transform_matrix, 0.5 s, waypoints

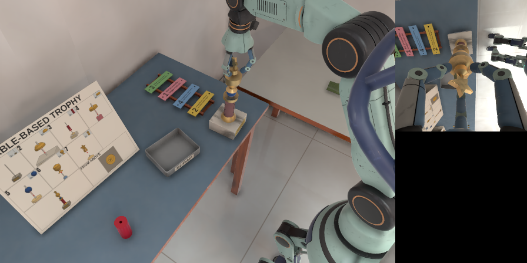R 493 -176 297, 0 0 -100, -83 55 0, 38, tips 0 -27 147, 23 14 147, -23 13 147. Base. Camera 131 526 976, 36 -49 -79, -81 -59 0
matrix: -0.554 -0.832 -0.002 0.493 -0.832 0.554 0.002 -0.176 -0.001 0.002 -1.000 0.297; gripper: 0.038; thumb: 0.000 -0.027 0.147; index: 0.023 0.014 0.147; middle: -0.023 0.013 0.147
base: 0.000 0.000 0.000

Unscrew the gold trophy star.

matrix: -0.999 -0.049 0.001 0.493 -0.049 0.999 0.002 -0.176 -0.001 0.002 -1.000 0.294; gripper: 0.039; index: 0.024 0.014 0.147
